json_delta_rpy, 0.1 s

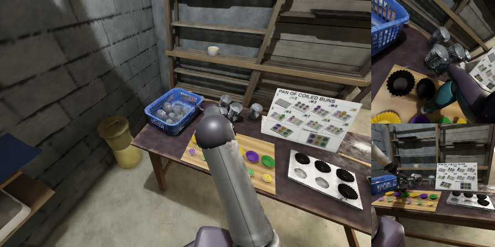R 682 247 79, 0 0 -100, 96 -27 0, 91, tips 14 -6 125, 24 100 125, 6 100 125, -9 40 66, -22 39 59. Camera 19 185 743, 66 26 -71, 36 -93 0

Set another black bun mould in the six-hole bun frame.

{"arm": {"position": {"x": -0.4, "y": -1.1, "z": 0.0}}}
